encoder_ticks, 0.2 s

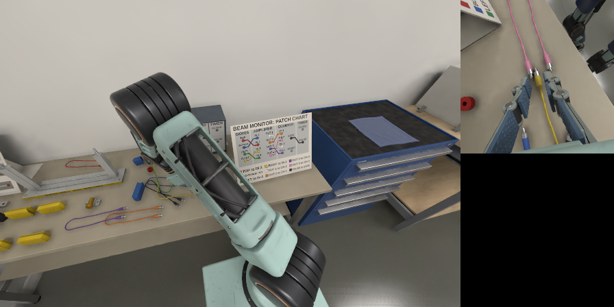R joints -39 47 -9 99 -16 58 149, 421 136 54, -14 -49 -86, -96 27 1, 25. Torso joints 419. Base. Head -14 46. Camera -2 116 707, 67 -17 -72, -25 -97 0
1606,2584,1950,3177,1864,2714,3738,25,419,0,0,2048,1886,2570

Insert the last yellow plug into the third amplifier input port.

1615,2618,1959,3174,1851,2689,3757,25,419,0,0,2048,1886,2569
